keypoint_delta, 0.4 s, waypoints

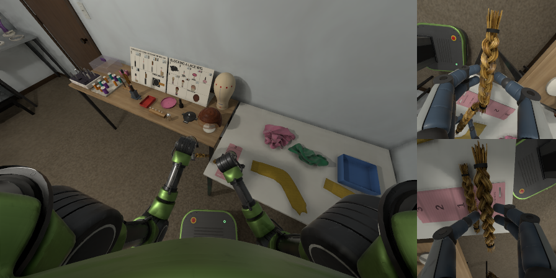R 113 797 307, 1 100 0, -45 0 -89, 23, tips 0 -20 145, 12 20 147, -12 20 147. L -95 758 373, 0 100 0, 5 0 100, 23, tips 0 21 145, 12 -19 146, -12 -19 146. Base. Camera 1644, 0 84 54, 100 0 0

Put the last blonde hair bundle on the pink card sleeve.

R490513489491499486505499513t500511497i500490497m500491497 L500500500500500486501500515t500490497i500510496m500510496 B500500500
